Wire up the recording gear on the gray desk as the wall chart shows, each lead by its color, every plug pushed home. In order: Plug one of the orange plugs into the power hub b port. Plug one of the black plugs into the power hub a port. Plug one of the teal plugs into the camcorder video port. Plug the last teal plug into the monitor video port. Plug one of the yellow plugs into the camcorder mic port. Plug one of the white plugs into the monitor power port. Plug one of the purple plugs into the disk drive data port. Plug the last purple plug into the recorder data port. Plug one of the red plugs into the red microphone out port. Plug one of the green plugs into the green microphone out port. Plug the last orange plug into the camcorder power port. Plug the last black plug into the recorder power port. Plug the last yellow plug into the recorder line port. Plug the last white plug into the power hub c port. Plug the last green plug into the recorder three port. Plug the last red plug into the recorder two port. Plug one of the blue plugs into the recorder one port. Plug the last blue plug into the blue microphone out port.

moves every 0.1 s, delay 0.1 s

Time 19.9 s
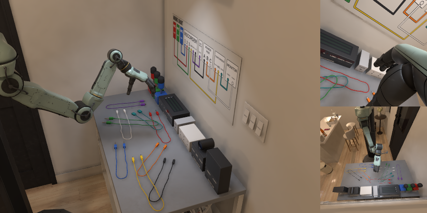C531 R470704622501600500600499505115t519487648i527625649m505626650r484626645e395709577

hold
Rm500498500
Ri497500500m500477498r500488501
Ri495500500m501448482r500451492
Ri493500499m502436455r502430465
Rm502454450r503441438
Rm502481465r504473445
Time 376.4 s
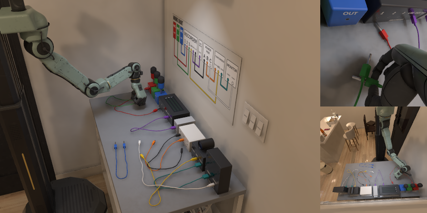C531 R454769698458590509569538439002t522541628i527568631m508554575r486552567e390712650

R501500497496498503500
R500500499498498502500
hold
hold
hold
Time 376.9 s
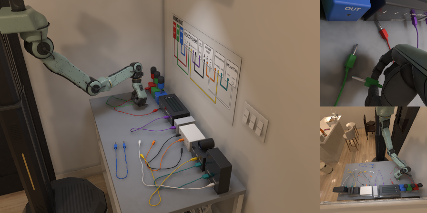C531 R454769696453588502570538440002t522541628i527568631m508554575r486552567e393710652

hold
R500498498
R499495497
R498491495
R497488495
R497489497502502498500
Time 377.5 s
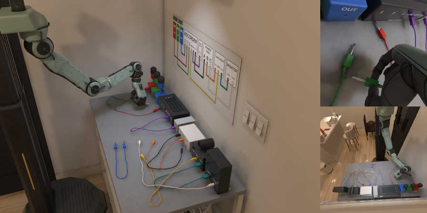C531 R453767695454589502570538440002t522541628i527568631m508554575r486552567e392711651

R498490501504505496500
R498493506506507494500
R498496511507509492500
R498498514507509491500
R499499514508509491500
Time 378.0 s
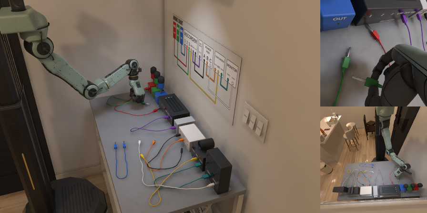C531 R452762696461591512568537436002t522541628i527568631m508554575r486552567e388715648

R499499513508510491500
R498499513508509492500
R498499514509509491500
R499499514508510491500
R501500515507510492500
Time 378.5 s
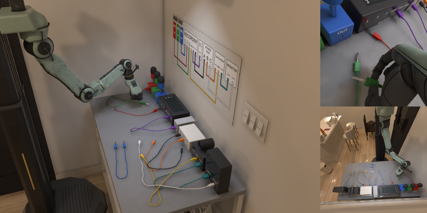C531 R453761705481593531562536430002t522541628i527568631m508554575r486552567e381719646

R503502515505510493500
R505505516503511494500
R508506517502512494500
R509507516501513495500
R509506517500513495500
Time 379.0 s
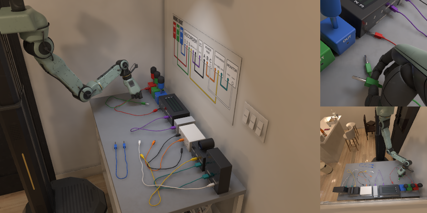C531 R456763715505591542550534421002t522541628i527568631m508554575r486552567e379718649

R510506517500513495500
R510507517500513495500
R511507516501512495500
R511507514501511496500
R511507511500507498500
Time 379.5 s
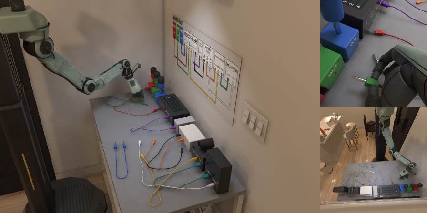C531 R463767724523589539532531410002t522541628i527568631m508554575r486552567e383711660

R511507507
R509505504
R506503501
R503501501
hold
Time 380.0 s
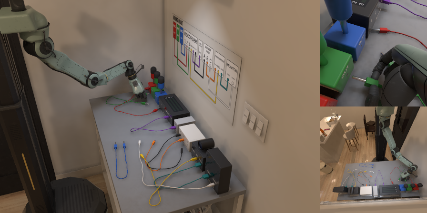C531 R468770728527589537527530409002t522540628i527568631m508554575r486552567e388704665

hold
hold
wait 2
R500499499e499508498
Re499514498
Re499517499
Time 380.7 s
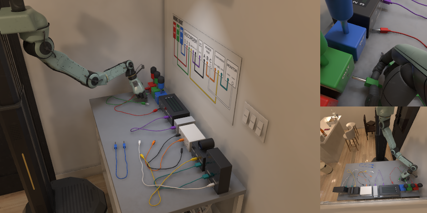C531 R468770728527589538527530409002t522540628i527568631m508554575r486552567e388705665

Re499517500
Re500518500
Re500518500
Re500518501
Re501517501
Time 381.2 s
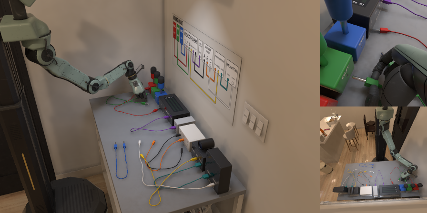C531 R468770728527589538527530409002t522540628i527568631m508554575r486552567e388715665

Re501516501
R500500501e501514501
Re500511501
R500501500
hold
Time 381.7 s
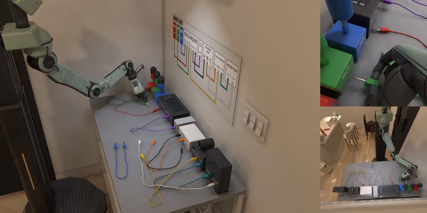C531 R468770728527589538527530409002t522541628i527568631m508554575r486552567e388724666

hold
hold
hold
R500500500500500501500
R500499500500501503500
R501499500500501504500
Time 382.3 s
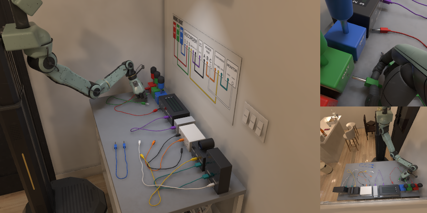C531 R468771728527589537527531409002t522541628i527568631m508554575r486552567e388724666

R502499501500501504500
R502498501499501505500
R501498501499501505500
R502498501500501505500
R501499500500501505500
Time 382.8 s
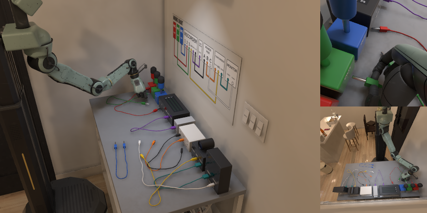C531 R469770728520591536522532408002t522541628i527568631m508554575r486552567e392719668

R501499500500501504500
R501500500500501503500
hold
R500499501
hold
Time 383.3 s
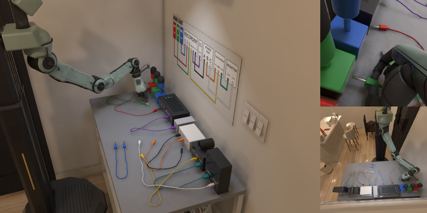C531 R469770728514592536518533407002t522541628i527568631m508554575r486552567e396716670

hold
hold
R501500500
R502500500
R502500500
R502500500
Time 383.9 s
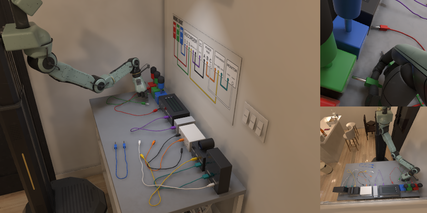C531 R470770729515592536518533408002t522541628i527568631m508554575r486552567e396715670

R502500500
R503500501
R503500501
R502499501
R502499501
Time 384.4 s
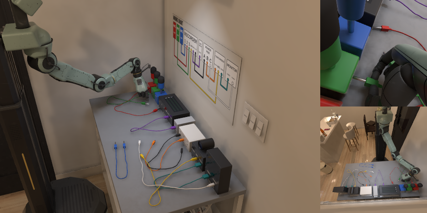C531 R471770729514592536518533407002t522541628i527568631m508554575r486552567e397714671

R503499501
R503500501
R503500501
R503500500
R502500500
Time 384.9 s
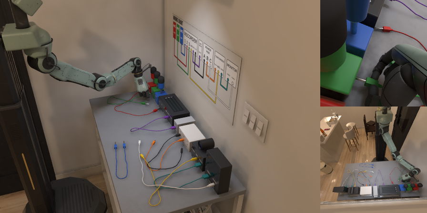C531 R472770730515592536518533407001t522541628i527568631m508554575r486552567e398713671

R502500501
R503500501
R503499501
R504499501
R504500502
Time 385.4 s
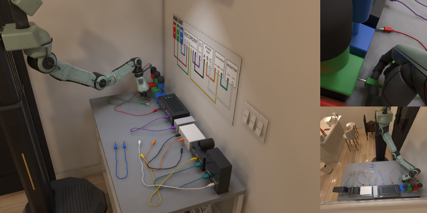C531 R473770730514592536518533407001t521541628i527568631m508554575r486552567e399711672

R504500502
hold
R503499501
R503500501
R504500502
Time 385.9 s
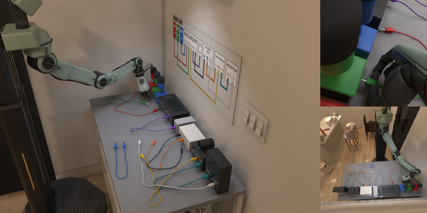C531 R475770730515592536518533407001t521541628i527568631m508554575r486552567e400710673

hold
R500500500
hold
hold
hold
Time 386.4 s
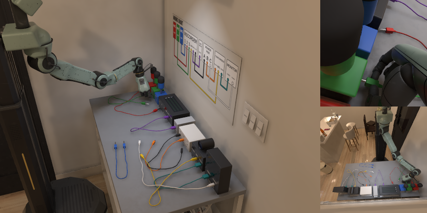C531 R475770731515592536518533407001t521541628i527568631m508554575r486552567e400710673

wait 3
R501500501
R502500501
R503500501
R504500502
hold
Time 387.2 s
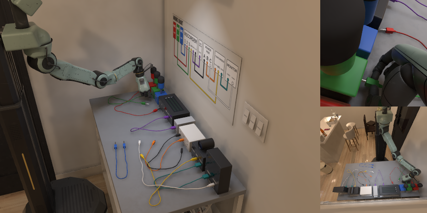C531 R475770731515592536518533407001t521541628i527568631m508554575r486552567e400709673

R505500502500500500500
hold
R506500502
R506500503
R506500503
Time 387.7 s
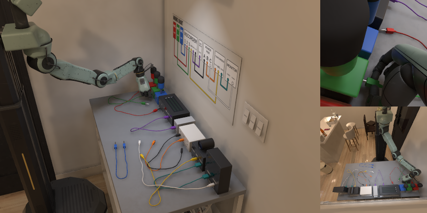C531 R476770731515592536518533407001t521541628i527568631m508554575r486552567e401708673

R505500502
R505500502
R505500502
R505500502
R506500502
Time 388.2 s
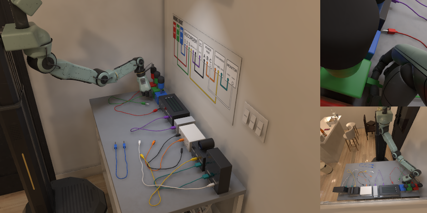C531 R477770731515592536518533407001t521541628i527568631m508554575r486552567e402706674

R506500502
R506500502
R505500502
R506500502
hold
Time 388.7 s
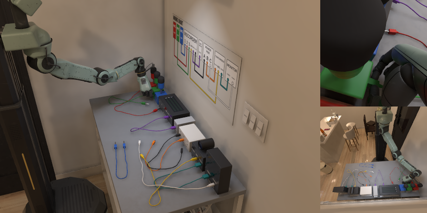C531 R478770732515592536518533407001t520541628i527568631m508554575r486552567e403704675

R507500502t506516493
hold
R501501500500500500500
hold
hold
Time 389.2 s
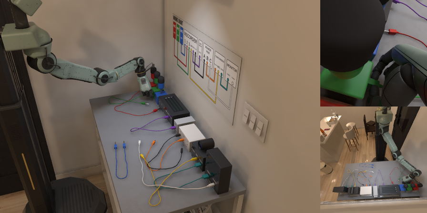C531 R478770732515592536518533407001t520541628i527568631m508554575r486552567e403705675

hold
hold
hold
R501500500
hold
R500500500
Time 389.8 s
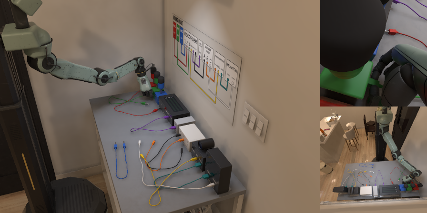C531 R478770732515592536518533407001t520541628i527568631m508554575r486552567e402705675

R499500499
R498500499
R498500499
R498500499
hold
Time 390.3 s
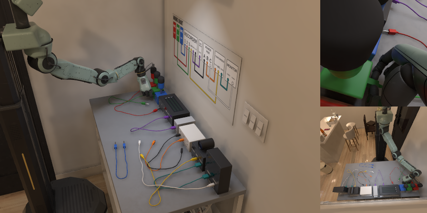C531 R478770732515592536518533407002t521540628i527568631m508554575r486552567e402706674

hold
hold
hold
R500499500
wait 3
Rt503510496i500489494
Rt501502499i500498499
Rt500499500i500501500
R499500500
Rt500499500i500501500
Rt500499500
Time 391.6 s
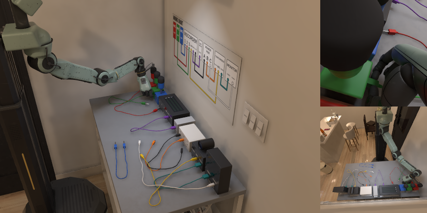C531 R477769732515592536518533407004t521539628i527570632m508554575r486552567e402705674

Rt500495500i500504499
Rt501493502i499508499m500499506r500498505
Rt501496501i497507499m500498509r500499506
Rt501500500i498503500m500499510r500499506
Rt500503499i498500499m500500507r500499506
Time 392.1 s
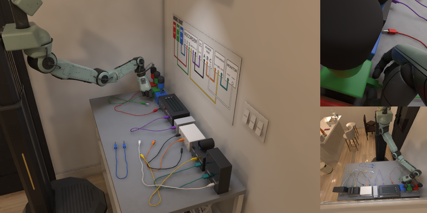C531 R477769732515592536518533407013t522533629i525578631m508552583r486551572e402705674

Ri499499500m500500505r500498505
Rm500500503r500498505
hold
hold
R496497497
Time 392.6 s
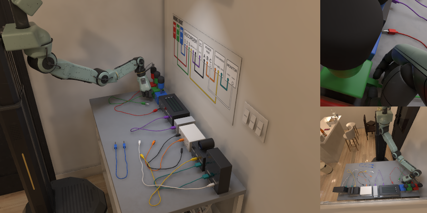C531 R477769732515592536518533407010t522536628i524577631m508552589r486548579e402705674

R491493494
R486488490
R484484484500499500500
R488485475499496499500
R494488468498493497500
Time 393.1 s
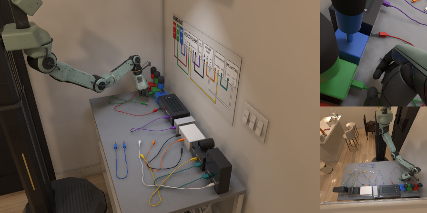C531 R472764727515592536519533407010t522536628i524577631m508552589r486548580e397715670

R498492462498491497500
R502494458497490497500
R504494457497490496500
R503494457497489496500
R503494457497489496500
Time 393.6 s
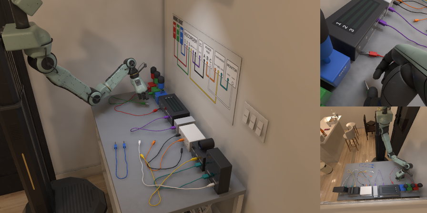C531 R471759706515592535536528411010t522536628i524577631m508552589r486548580e390730655

R504494457498490495500
R504495457498490495500
R503495457497490496500
R503494458497490496500
R503494458497490496500
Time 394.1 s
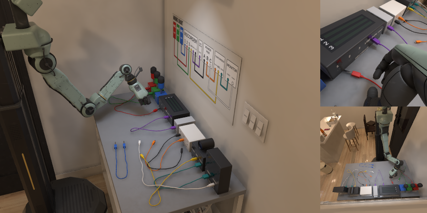C531 R472755680515593534558520421010t522536628i524577631m508552589r486548580e384740639

R504496458497490496500
R504498459498490496500
R505501459498491496500
R507504458498493497500
R508506459498494497500
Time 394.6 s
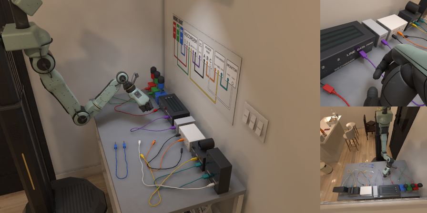C531 R475754656515593533573512433010t522536628i524577631m508552589r486548580e377746625

R509507459498493497500
R509507459498493497500
R508507459498494497500
R507507459498494498500
R508507459498493498500
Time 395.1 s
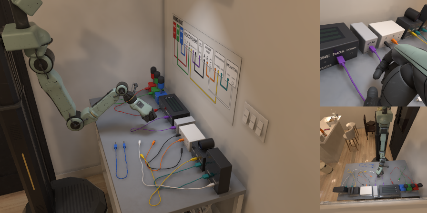C531 R479758633515594532582506443010t522536628i524577631m508552589r486548580e372749616

R509507459498493497500
R508507459498494497500
R508508459499494497500
R508508458498493497500
R508508459498493497500
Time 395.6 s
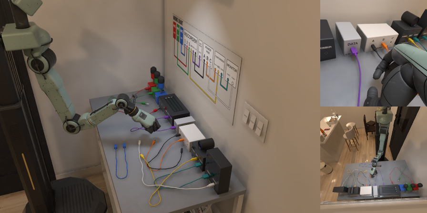C531 R484762610515594532589501455010t522536628i524577631m508552589r486548580e370749608

R508509461498494497500
R506513471499496498500
R504518482499498499500
R502517492
R500513498
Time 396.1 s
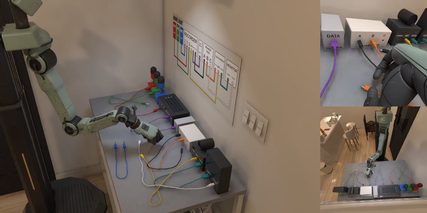C531 R487769594515594531593497463010t522536628i524577631m508552589r486548580e372748603

R500507500
hold
hold
hold
R500501501
R500502501
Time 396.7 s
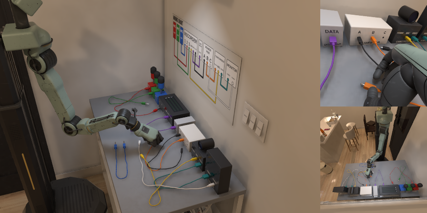C531 R487772594515594531593497463010t522536628i524577631m508552589r486548580e370749603

R500503501500499499500
R500503500
R499504500
R499505501
R500506501
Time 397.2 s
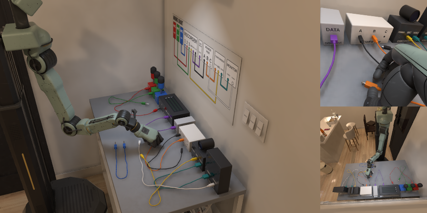C531 R487774594516594531593496464010t522536628i524577631m508552589r486548580e370749604

R501505500
R500504500
hold
R500501500
hold
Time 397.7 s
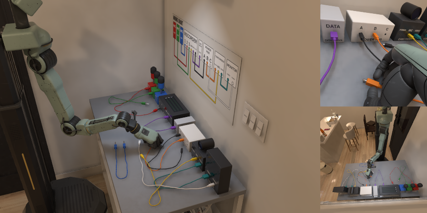C531 R487776594516594531593496464010t522536628i524577631m508552589r486548580e369749604

hold
Rt500501500i500497500
Rt500504500i500495500
Ri500495500
Ri500495500
Rt500502500i501495500
Ri501495500
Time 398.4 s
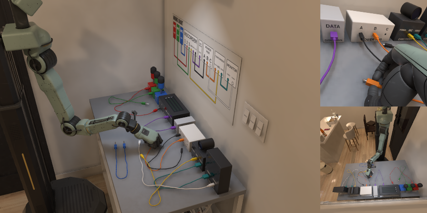C531 R487776594516594531593496464004t522539628i524571631m508552589r486548580e369749604

Rt500503500i501494499
Rt501503498i501496497r500500499
R500501500t501509495i501491494m500500497r500500497
Rt502515492i503486491m500500496r500500496
Rr500500496
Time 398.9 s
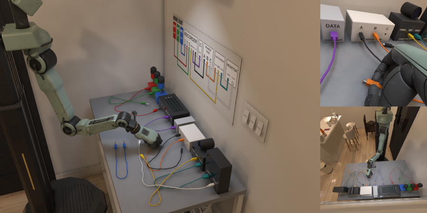C531 R487776594516594531593496464000t522541628i525567630m508552588r486548578e369749604

R500501500t502516492i503484491m500500496r500500496
Rm500500496r500500497
R500502500m500500496r500501497
Rt502516492m500500496r500501497
hold
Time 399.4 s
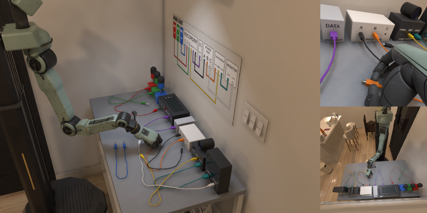C531 R487776594516594531593496464000t523541628i527567631m508552581r486549572e369749604

Rm500500496r500501497
hold
R500501500
Rm500502498r500501498
hold
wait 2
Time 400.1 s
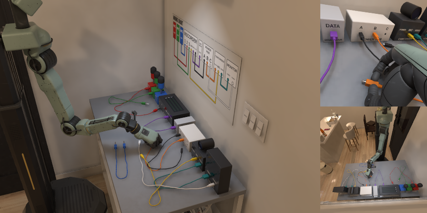C531 R487776594516594531593496464000t523541628i527567631m508554575r486551567e369749604

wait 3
R500498500
R500495500
R500488501
R500483501
R501480499
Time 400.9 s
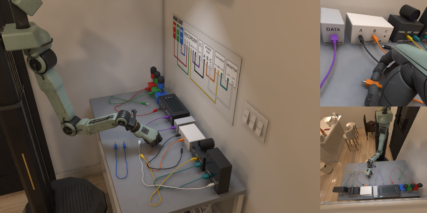C531 R487773594516594531593496463000t523541628i527567631m508554575r486551567e369749604

R502480497500501500500
R505484494500505499500
R509487490500509498500
R511492487500511497500
R512496485501513496500
